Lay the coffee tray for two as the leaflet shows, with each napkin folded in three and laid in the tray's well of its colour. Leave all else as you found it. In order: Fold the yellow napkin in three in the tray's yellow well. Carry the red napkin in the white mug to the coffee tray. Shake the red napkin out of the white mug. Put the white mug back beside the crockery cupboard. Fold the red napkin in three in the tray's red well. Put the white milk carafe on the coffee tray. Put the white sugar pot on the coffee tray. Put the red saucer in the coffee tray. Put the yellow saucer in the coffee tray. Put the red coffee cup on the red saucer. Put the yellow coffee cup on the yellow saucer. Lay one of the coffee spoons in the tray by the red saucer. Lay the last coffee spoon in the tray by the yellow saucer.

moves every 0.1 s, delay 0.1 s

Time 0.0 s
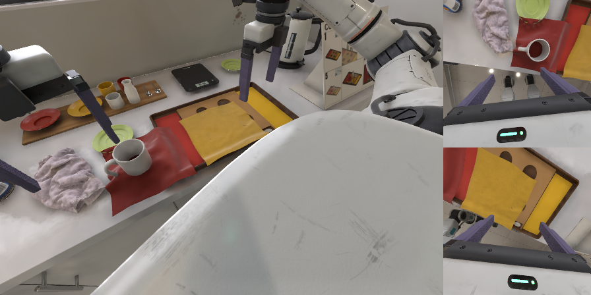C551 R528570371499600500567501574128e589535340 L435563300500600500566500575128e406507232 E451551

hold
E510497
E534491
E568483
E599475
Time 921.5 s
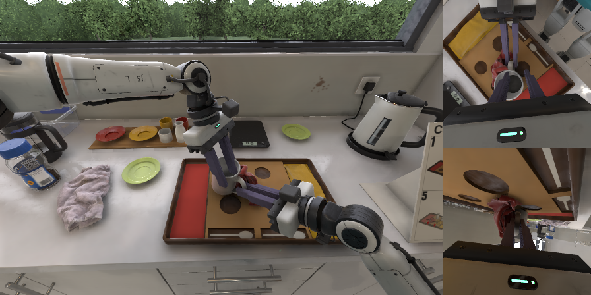C539 R515605327432540561433500426014e599610230 L507595328530594485446504416042e427520293 E497539

hold
L501502497
L501503497
L501504497499501500500
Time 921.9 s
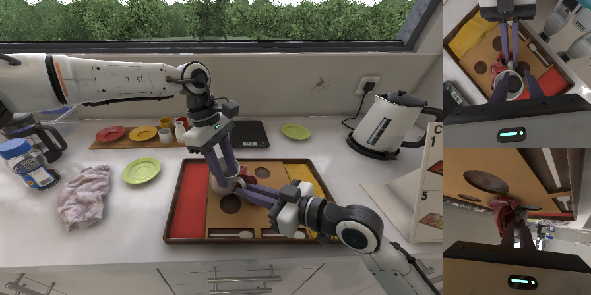C539 R515605327432540561433500426014e599610230 L507596327530594485446504416042e427521293 E497539

L502504498
hold
L501503497
L501502497
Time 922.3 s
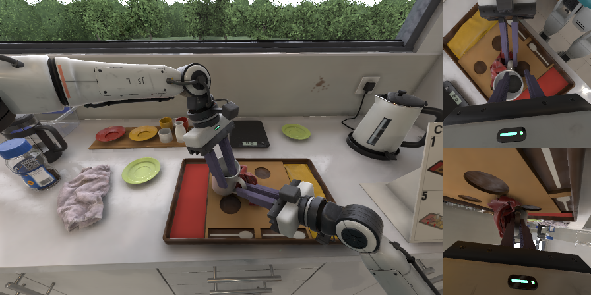C539 R515605327432541561433500426014e599610230 L507596328530594485446504416042e427521293 E497539

hold
hold
L502504497
L502505497
L502506497
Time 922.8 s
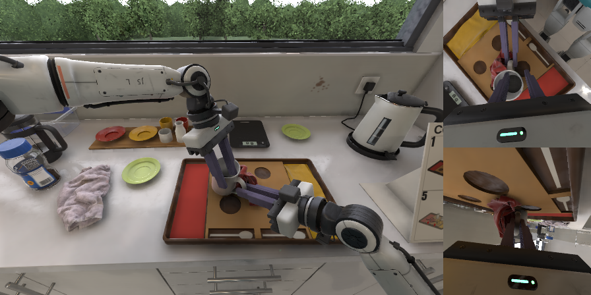C539 R515605327432541561433500426014e599610230 L507597328530594485446504416042e427521293 E497539

L502505497
hold
L501504496
hold
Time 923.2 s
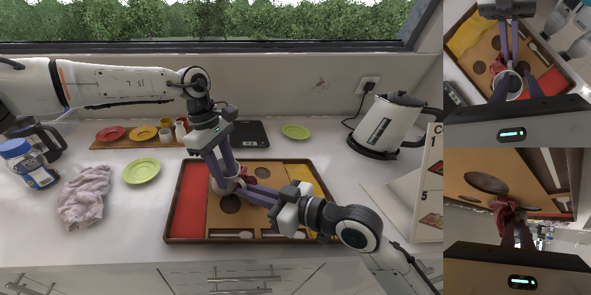C539 R515605327432541561433500426014e599610230 L507597328530594485446504416042e427522293 E497539

hold
L502505497
L501507496
L501508496
L501509496
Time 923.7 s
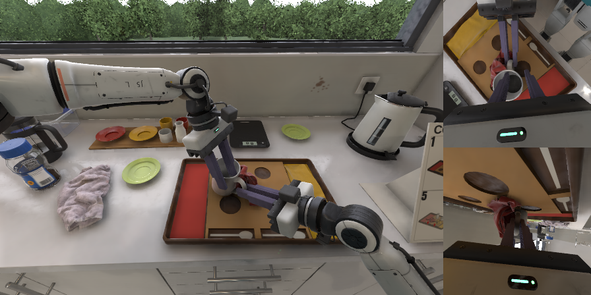C539 R514603327433541562432500427014e597608229 L506595328531594485445505417042e425519293 E497539

hold
hold
L500510496
L500512496
L499513496
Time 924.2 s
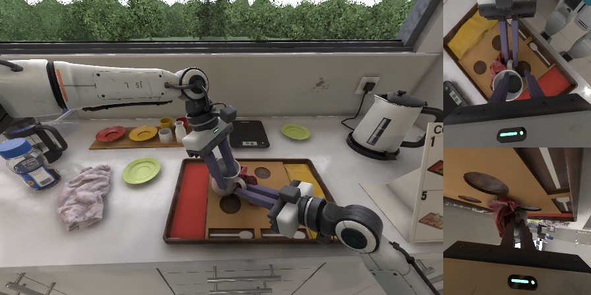C539 R514603327433541562432500427014e597608229 L506595328532594485445506417042e425520294 E497539

L499514496
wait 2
L499512496
L499510496
L499508496
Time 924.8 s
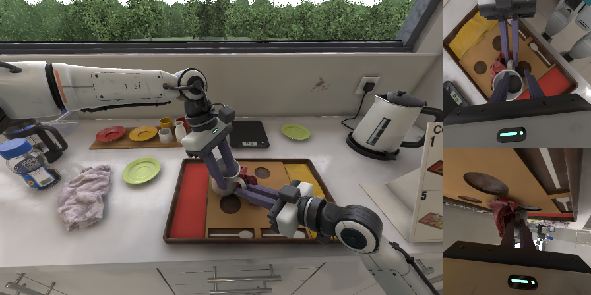C539 R514603327433541562432500427014e597608229 L506595328532594485445506417042e425520294 E497539

L499507495
L499506495
hold
hold
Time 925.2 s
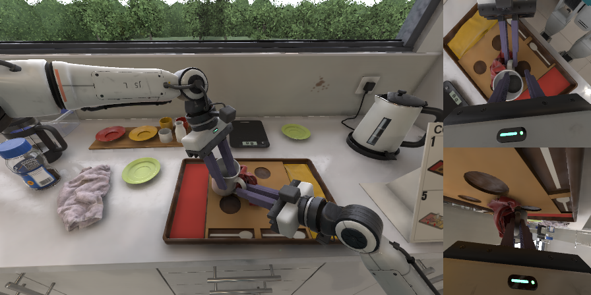C539 R514603327433541562432501426014e597608229 L506595328531594485445505417043e425519293 E497539

L500506496498499502500e504498500
L501507496499496501500
L502507497499495501500
L502507497499496501500
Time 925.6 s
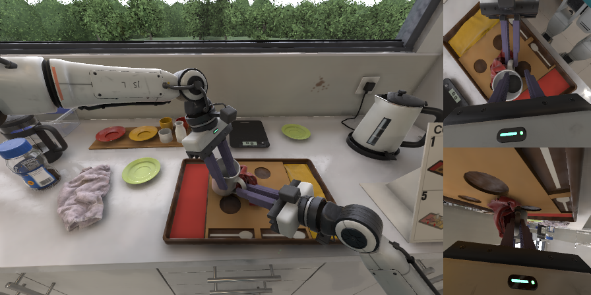C539 R514603327433541562432500426014e597608229 L506595327532594487450505414042e424518293 E497539

L501507497499498501500
hold
hold
L502507498499498501500
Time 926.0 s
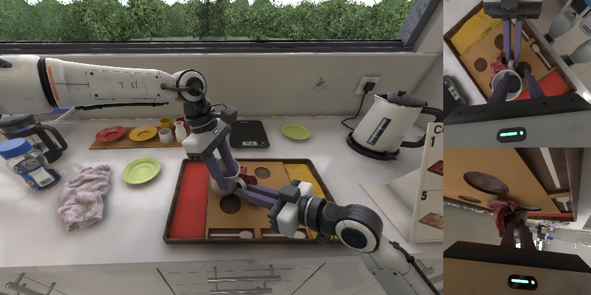C539 R514603327433541562432500426014e597608229 L506595327533594488452506412042e424518293 E497539

L503506498499496501500
L503506498499495501500
L503507498500495501500
hold
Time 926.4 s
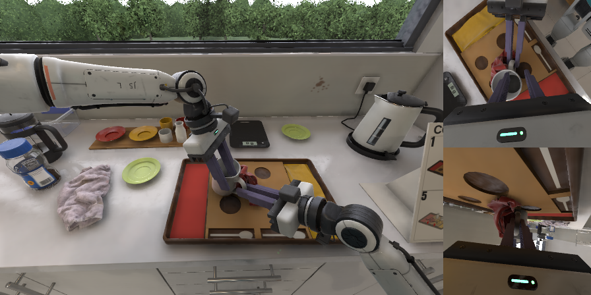C539 R514603327433541562432499427014e597608229 L507595327534594491459506409042e423516292 E497539

hold
hold
L502506499499498501500
L503506499499495500500
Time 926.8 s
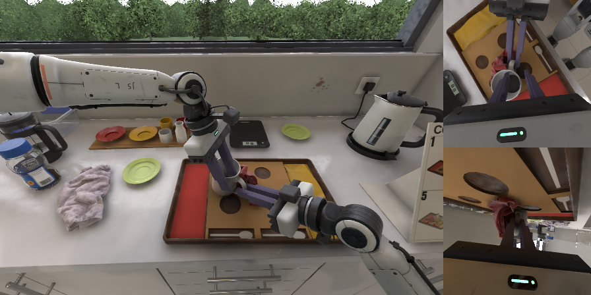C539 R514603327433541562432499427014e597608229 L507595328534594492461506408042e423516292 E497539

L503506499499495500500
L503506499500495500500
hold
L502506499499499501500
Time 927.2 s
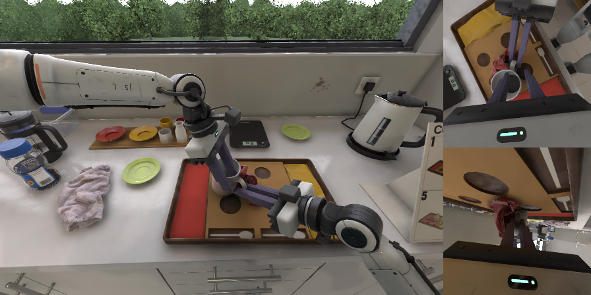C539 R514602327433540562432500427014e597608229 L507596328535594495467507406042e422515291 E497539

L503502498
hold
hold
L501501498499502499500
L501501498498504498500
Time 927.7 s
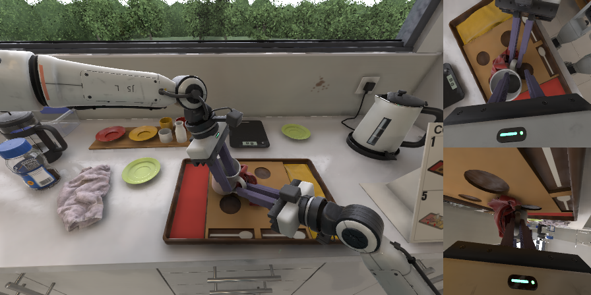C539 R515605327432540562433500426014e599610230 L508599328534594495469507405042e424518291 E497539

L499500499497507497500
L498499500497509496500
L497499501497510496500
L497499501497510496500
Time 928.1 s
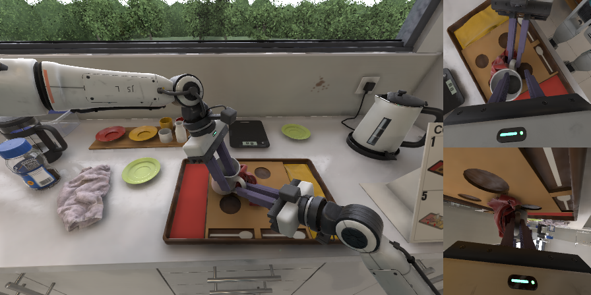C539 R515604327432540561433500426014e599610230 L507599328537592488459505409042e423523292 E497539

L497499501496508495500
L497499501495506493500
L499499500495504491500
L500500499495501491500
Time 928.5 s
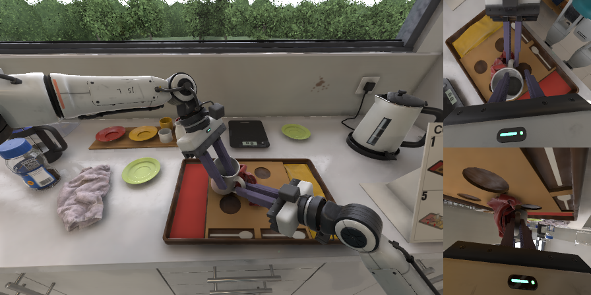C539 R515604327432540561433500426014e599610231 L506598329544587478450503414042e421529293 E497539

L501500499494500490500
L501499498494500490500
L501499499494500490500
L501499499495501491500
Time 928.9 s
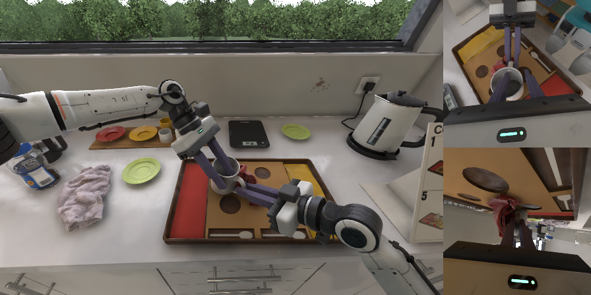C539 R515604327432540561433500426014e599610231 L507598328556578470450503414042e418536293 E497539

L501500499496501493500
L501499499497500496500
hold
L500500500
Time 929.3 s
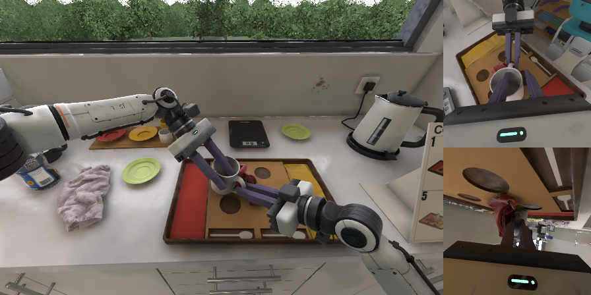C539 R515604327432540561433500426014e599610230 L507597328562570466449503414042e418540293 E497539

hold
hold
L501500499500500499500
L503500498
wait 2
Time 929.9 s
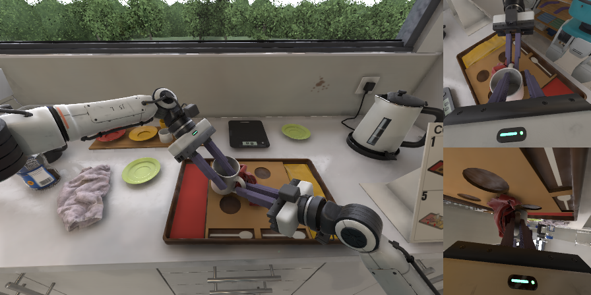C539 R515605327432540561433500426014e599610230 L507597328563570466450503414042e418540293 E497539

hold
hold
L502501498499500499500
L503501497
L503501497
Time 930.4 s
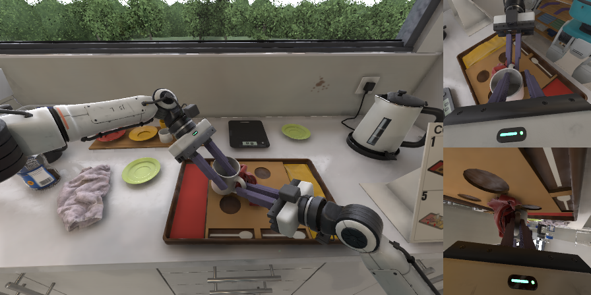C539 R515605327432540561433500426014e599610230 L508598327564569466450503413042e417540293 E497539

hold
hold
L503500497499501499500
L504499497498501498500
L504498496498501498500
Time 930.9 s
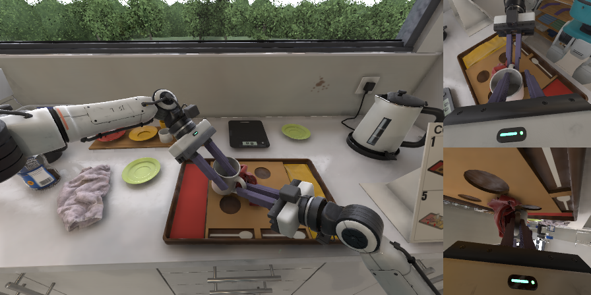C539 R515605327432540562433500426014e599610230 L508597327564569466450503413042e417541293 E497539

L504498496499501498500
L504499496499501498500
hold
L504499497
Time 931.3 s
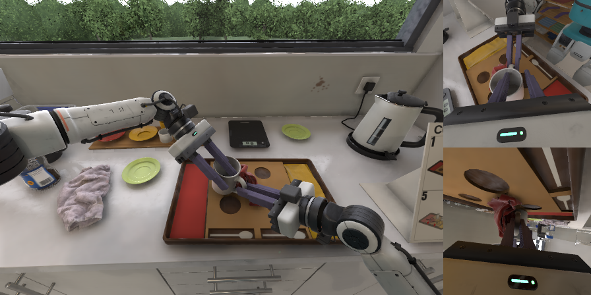C539 R515604327432540562433500426014e599610230 L508597327566567465451503413042e417542293 E497539

hold
L504499497500502499500
L504498497499502498500
L504497496
L504497496499501497500
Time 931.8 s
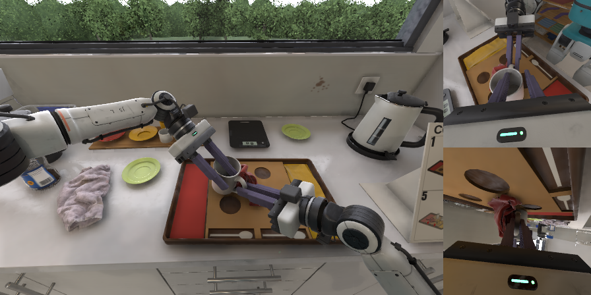C539 R515604327432539562433500426014e599610230 L508597327566566464450503413042e417542293 E497539

L504497496498501496500
hold
hold
L504497497500502499500
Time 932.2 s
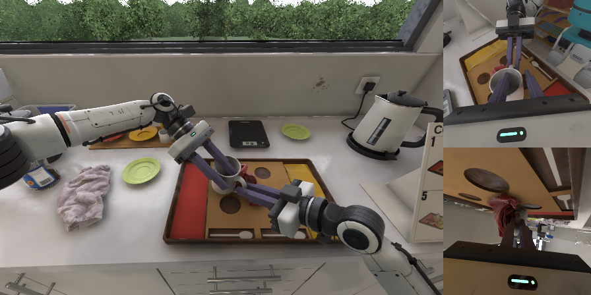C539 R515604327432539562433501426014e599610230 L508597327568564464451503413042e417543293 E497539

hold
hold
hold
L504497496499501498500
L504496496499501497500
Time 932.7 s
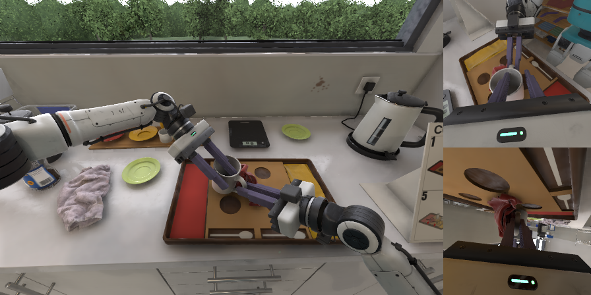C539 R515604327432539562433501426014e599610230 L508596327568564463451503413042e417543293 E497539

L505495496499502497500
L505495496498502497500
hold
hold
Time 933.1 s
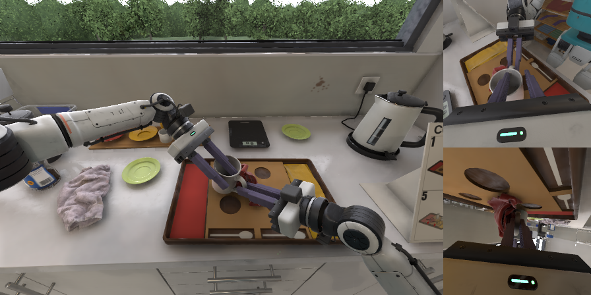C539 R515604327432539562433501426014e599610229 L508596327569562462450502413042e417544293 E497539

hold
hold
L504496496500501497500
L504495496499501496500
L504495497498502496500
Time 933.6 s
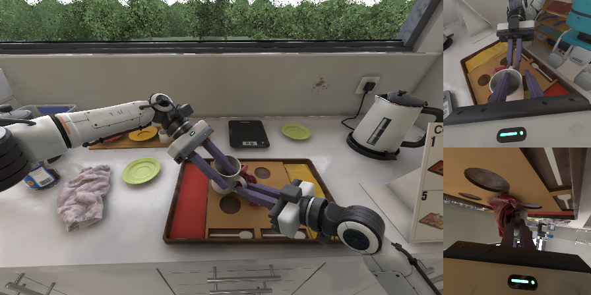C539 R515604327432538562433501426014e599610229 L508595327570560462451503413042e416544293 E497539

L504495497498502496500
hold
L504496497
hold
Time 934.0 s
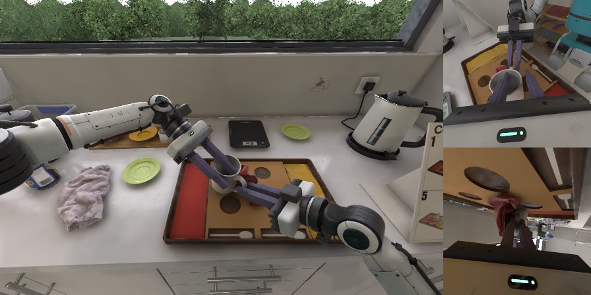C539 R515603327432538562433501426014e599610229 L508595327571558461451502413042e417545293 E497539

hold
L504495497499502497500
L505495497499502496500
L505494497499501496500
L505493496498501496500
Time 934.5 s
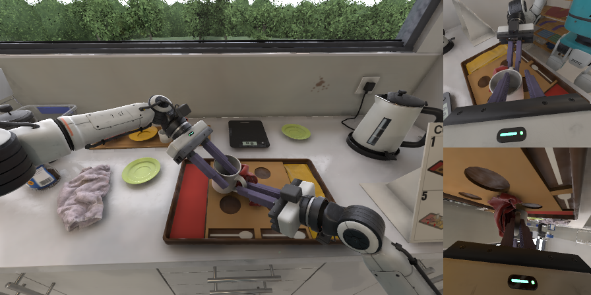C539 R515603327432539562433501426014e599610230 L509595327572557460450502413042e417546293 E497539

hold
hold
L505494497499501496500
L505493497
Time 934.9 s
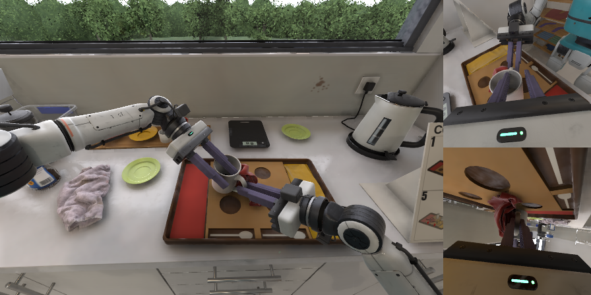C539 R515603327432538562433501426014e599610230 L508594327572556460450502413042e417546293 E497539

L505492497499501496500
L505492497499501495500
hold
hold
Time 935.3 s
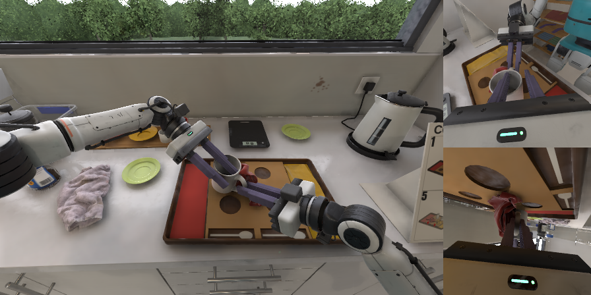C539 R515603327432539562433501426014e599610230 L508594326573555460450502413042e417547293 E497539

L505492497
L505491497499501495500
L505490497498501495500
L505490497498501495500
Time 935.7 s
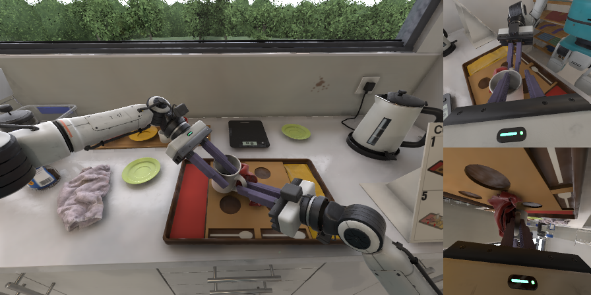C539 R515603327432538562433501426014e599610230 L508594326573554459450502413042e417547293 E497539

hold
hold
L506491497499501494500
L506490497498501494500
L506489497498501494500
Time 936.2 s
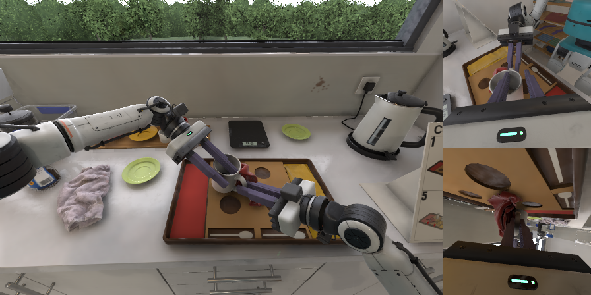C539 R515603327432538562433501426014e599610230 L508593326574554459450502413042e417547293 E497539

L506489497498502493500
hold
L506489497498501494500
hold
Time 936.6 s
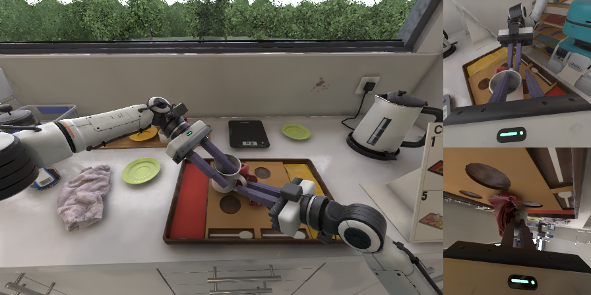C539 R515602327432538562433501426014e599610230 L508593326574553458450502413042e417547293 E497539

hold
L506489497
L506488496498501493500
L507488496498501492500
L507488496497501492500
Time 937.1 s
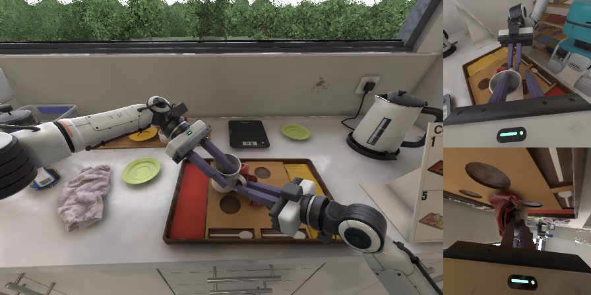C539 R515602327432538562433501426014e599610230 L508593326574553458450502413042e417548293 E497539

hold
hold
L508487496
L508486496497501492500
